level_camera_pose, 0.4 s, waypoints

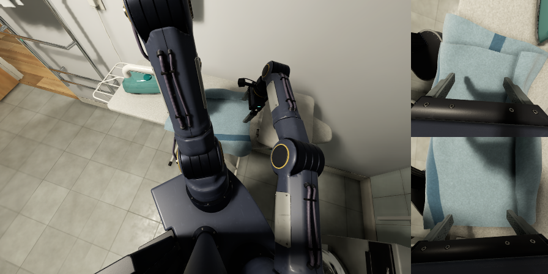R 181 626 450, -25 97 4, 5 -3 100, 110. L -65 627 475, -4 100 3, 6 -3 100, 100. Camera 1584, 0 90 44, 100 0 0
R545657362475597504505497600110 L484657369496600503506497600100

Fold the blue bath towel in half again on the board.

R545669362473596501502500600110 L483670367495600500502500600110
